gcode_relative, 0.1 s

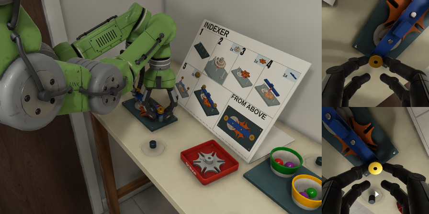R 471 21 58, -5 -6 -100, 77 -64 0, 24, tips 18 -19 147, 18 21 147, -18 18 147, -18 -18 147. L 473 198 58, -8 11 -99, -82 -57 0, 24, tips 19 20 147, 18 -19 147, -18 -17 147, -18 17 147. Base. Camera 63 -575 569, 47 68 -56, 82 -58 -1

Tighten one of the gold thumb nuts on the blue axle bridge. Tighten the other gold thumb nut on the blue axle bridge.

T1 G91 G1 X-2.1 Y3.5 Z0.4 A-0.1 B-0.2 C-12.4 S6.3
T1 M100 (thumb) 0.0 5.6 -1.9
T1 M100 (index) 0.0 -8.1 -3.1
T1 M100 (middle) 0.0 -8.2 -2.6
T1 M100 (ring) 0.0 8.2 -2.6
T2 G91 G1 X3.4 Y0.6 Z0.2 A-0.1 B0.0 C-12.3 S5.9
T2 M100 (thumb) 0.0 -5.7 -2.2
T2 M100 (index) 0.0 7.9 -3.3
T2 M100 (middle) 0.0 8.3 -3.5
T2 M100 (ring) 0.0 -8.3 -3.5
